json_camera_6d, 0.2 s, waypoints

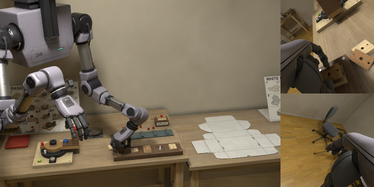R -239 139 1338, 2 92 38, 76 23 -61, 96, tips 15 -12 123, 26 105 124, 5 106 125, -16 106 122, -40 102 103. L -102 297 1882, 2 92 39, 96 -13 26, 15, tips 16 -25 109, 23 -65 110, 5 -44 65, -12 -42 57, -28 -39 52. Base. Camera 1879, -2 -92 -38
{"right": {"position": [-0.239, 0.139, 1.338], "rotation": [0.652, -0.306, 0.693, 0.758, 0.233, -0.610], "gripper": 0.096, "thumb": [0.015, -0.012, 0.123], "index": [0.026, 0.105, 0.124], "middle": [0.005, 0.106, 0.125], "ring": [-0.016, 0.106, 0.122], "little": [-0.040, 0.102, 0.103]}, "left": {"position": [-0.102, 0.297, 1.882], "rotation": [-0.291, -0.366, 0.884, 0.957, -0.128, 0.262], "gripper": 0.015, "thumb": [0.016, -0.025, 0.109], "index": [0.023, -0.065, 0.110], "middle": [0.005, -0.044, 0.065], "ring": [-0.012, -0.042, 0.057], "little": [-0.028, -0.039, 0.052]}, "base": [0.000, 0.000, 0.000]}

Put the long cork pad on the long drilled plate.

{"right": {"position": [-0.239, 0.139, 1.338], "rotation": [0.652, -0.306, 0.693, 0.758, 0.233, -0.610], "gripper": 0.096, "thumb": [0.015, -0.012, 0.123], "index": [0.026, 0.105, 0.124], "middle": [0.005, 0.106, 0.125], "ring": [-0.016, 0.106, 0.122], "little": [-0.040, 0.102, 0.103]}, "left": {"position": [-0.101, 0.308, 1.886], "rotation": [-0.294, -0.363, 0.884, 0.956, -0.129, 0.265], "gripper": 0.000, "thumb": [0.016, -0.029, 0.107], "index": [0.023, -0.061, 0.108], "middle": [0.005, -0.045, 0.065], "ring": [-0.011, -0.040, 0.059], "little": [-0.027, -0.039, 0.053]}, "base": [0.000, 0.000, 0.000]}
